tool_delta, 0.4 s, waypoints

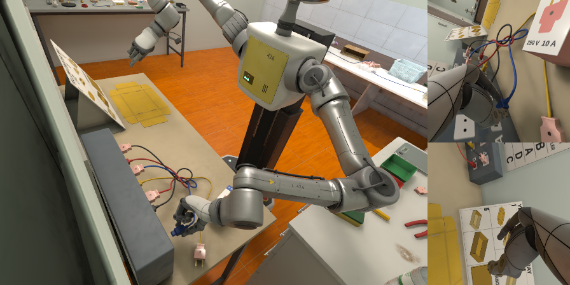R -279 432 941, -52 83 20, -34 1 -94, 30, tips 13 19 134, 16 83 135, 7 47 80, -11 43 71. L -4 613 294, -42 86 -29, 59 1 -81, 6, tips 16 -36 133, 17 -67 136, 7 -49 68, -11 -46 60. Base. Camera 686, 10 67 73, 99 -14 0

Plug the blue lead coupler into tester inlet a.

R500500500500500500501t500500500i500500500m500500500r500501500 L488502515500500501494t504461481i509544474m500500500r500500500 B500500500
